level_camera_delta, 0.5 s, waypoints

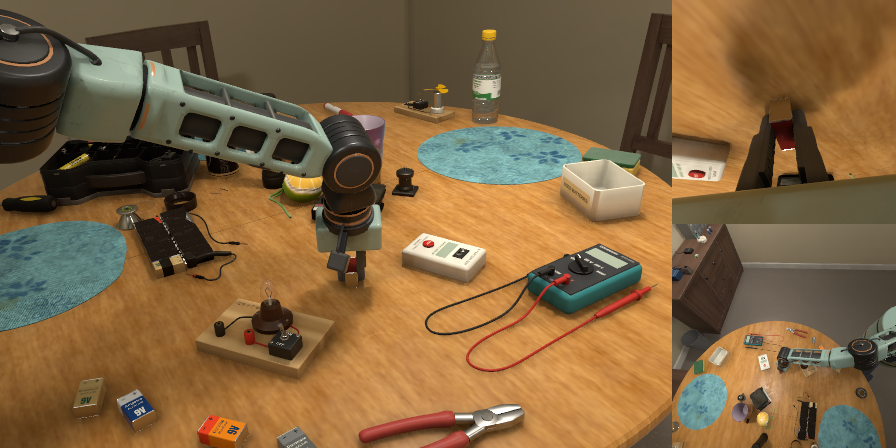R -7 495 771, 0 97 26, -100 -1 0, 16. Camera 1244, -3 46 89, 100 6 0

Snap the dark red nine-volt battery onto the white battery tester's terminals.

R527441499486457456484
